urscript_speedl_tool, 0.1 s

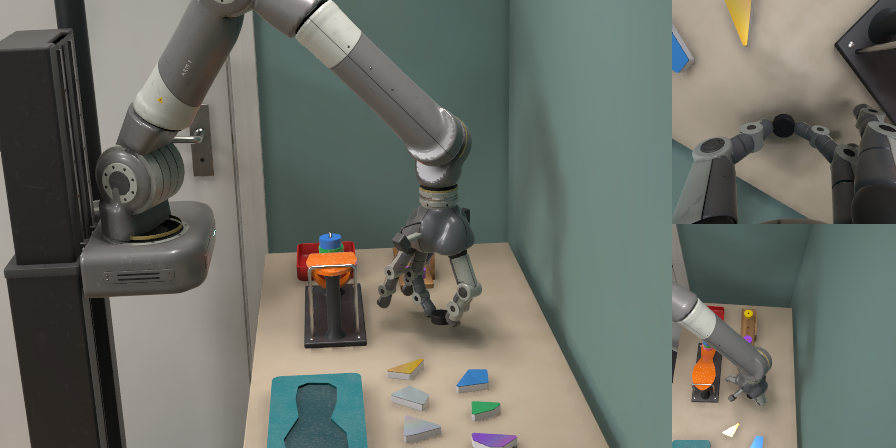R 137 706 1654, 0 100 0, -67 0 74, 28, tips 0 -27 175, 30 99 175, 0 24 177, -30 103 173. Camera 755, -1 32 95, 100 4 0

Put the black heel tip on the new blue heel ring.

speedl(in_tool([-0.001, 0.008, -0.087, 0.00, 0.00, 0.00]), a=5)
rq_move(233)
set_thumb([0.000, 0.000, 0.000])
set_index([0.000, 0.000, 0.000])
set_middle([0.000, 0.000, 0.000])
set_ring([0.000, 0.000, 0.000])
